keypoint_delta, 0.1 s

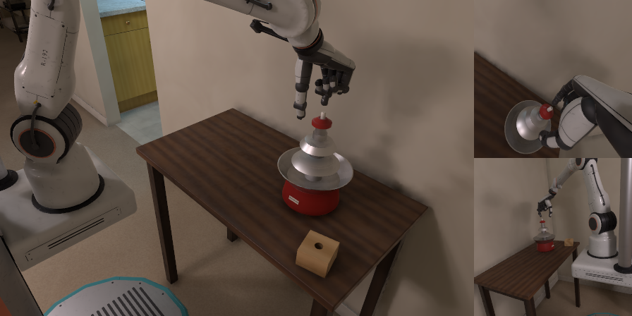R 198 405 822, 3 100 2, 73 -3 68, 48, tips 22 18 177, 22 114 178, 9 61 103, -14 57 91, -31 57 80. Camera 741, 0 57 82, 100 -1 0

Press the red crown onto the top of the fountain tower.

R464495480496500496502500502t500500500i500500500m500500502r500500502l501500502
